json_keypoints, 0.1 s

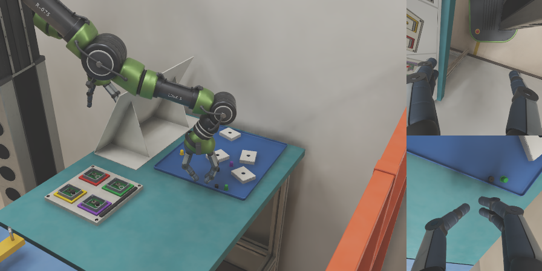R 585 -116 932, 6 -3 -100, 98 20 5, 15, tips 0 -17 146, 12 16 146, -12 16 147. L 100 220 945, 12 -1 -99, -99 9 -12, 126, tips 0 75 145, 12 -74 147, -12 -74 147. Base. Camera 872 -1138 1695, -23 83 -50, 96 27 1
{"right": {"points": [577.7, -111.9, 1051.6, 567.9, -119.2, 930.9, 602.4, -112.1, 932.9], "thumb": [0.0, -16.7, 145.5], "index": [11.5, 16.0, 146.4], "middle": [-11.5, 15.5, 146.7]}, "left": {"points": [85.7, 221.6, 1063.9, 28.1, 226.5, 935.8, 172.6, 213.9, 953.7], "thumb": [0.0, 75.2, 145.4], "index": [11.5, -74.1, 146.5], "middle": [-11.5, -74.1, 146.5]}, "base": [0.0, 0.0, 0.000]}

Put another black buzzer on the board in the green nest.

{"right": {"points": [587.6, -101.8, 1049.6, 585.3, -113.8, 928.9, 612.0, -90.4, 931.3], "thumb": [0.0, -16.6, 145.0], "index": [11.5, 16.1, 146.4], "middle": [-11.5, 14.7, 146.6]}, "left": {"points": [85.6, 221.4, 1063.9, 28.0, 226.4, 935.8, 172.5, 213.8, 953.8]}, "base": [0.0, 0.1, 0.000]}
